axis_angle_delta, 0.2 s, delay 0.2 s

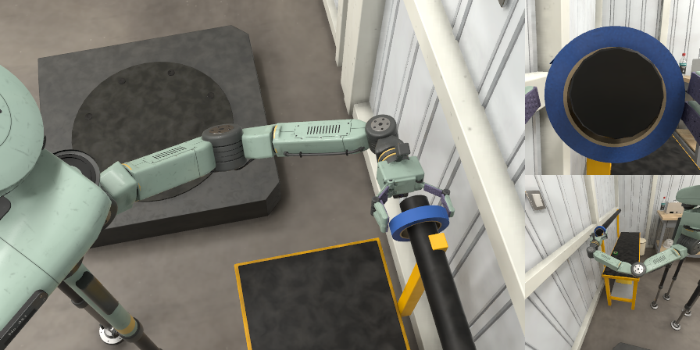R 569 -579 1011, -67 -69 27, -71 71 4, 120. Camera 14 -672 2206, 35 30 -89, 57 -82 -5

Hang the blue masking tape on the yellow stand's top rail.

position: 4.0 4.0 -1.5; rotation: 0.23 -0.95 -0.21 0.1
